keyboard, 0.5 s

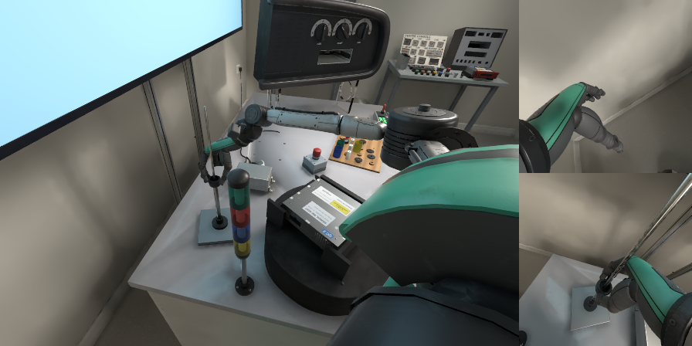R -116 436 499, -11 95 -29, -93 1 37, 29, tips 15 27 124, 25 70 126, 7 73 125, -9 40 60, -20 39 54. L -498 465 49, 1 100 -1, 97 -1 -23, 96, tips 15 12 123, 21 -106 124, 4 -106 125, -13 -107 122, -28 -104 102. Base. Head -42 38. Camera 1412, 2 64 77, 100 -2 0

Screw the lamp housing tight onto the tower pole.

R> f1 s3 e37 x15 index -1 -2 -1 middle 0 -2 0 ring -1 1 -2 little -1 1 -2
